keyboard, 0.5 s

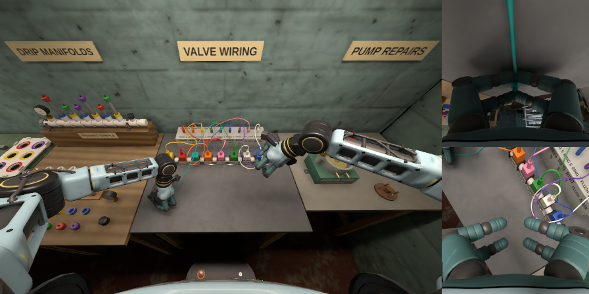R 146 458 323, -43 87 25, 51 0 86, 22, tips 19 -19 109, 19 19 109, -19 20 109, -19 -19 109. L -257 648 226, -24 90 -36, 84 0 -55, 0, tips 19 7 107, 19 -7 107, -19 -5 109, -19 4 109. Base. Head 0 49. Camera 650, 0 75 66, 100 0 0

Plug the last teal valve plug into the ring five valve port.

R> a19 r7 i3 q2 j7 z17 thumb 0 -5 1 index 0 4 1 middle 0 4 2 ring 0 -4 1 L> d5 r41 w3 i1 e2 l3
